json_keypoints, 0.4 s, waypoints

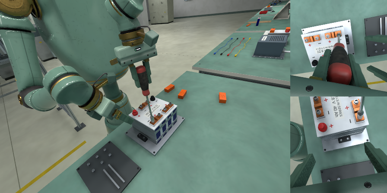R 346 -170 199, 1 50 -86, 100 -1 0, 94. L 401 -81 306, 8 0 -100, -40 -91 -3, 30. Base. Camera 680 -335 504, -61 55 -57, 73 66 -15
{"right": {"points": [345.6, -230.5, 303.0, 289.4, -169.3, 199.3, 403.6, -170.8, 199.4]}, "left": {"points": [391.3, -81.2, 425.6, 390.6, -103.5, 305.1, 410.6, -58.3, 306.8]}, "base": [0.0, 0.0, 0.000]}

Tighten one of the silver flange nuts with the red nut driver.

{"right": {"points": [345.2, -230.4, 303.2, 289.1, -169.1, 199.4, 403.3, -170.7, 199.6]}, "left": {"points": [390.3, -82.0, 430.2, 396.5, -101.7, 310.3, 404.6, -62.7, 311.0]}}
